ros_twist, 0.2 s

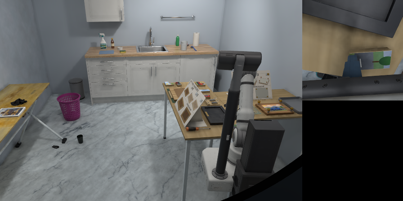R 485 -58 836, 0 0 -100, 45 -89 0, 0. Base. Camera -1052 489 1802, 90 5 -44, 5 -100 0

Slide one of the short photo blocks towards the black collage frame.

twist: {linear: {x: 0.002, y: -0.002, z: 0.067}, angular: {x: 0.00, y: 0.00, z: 0.00}}
gripper: {position: 0.000}
cmd_vel: {linear: {x: 0.000, y: 0.000}, angular: {z: 0.00}}
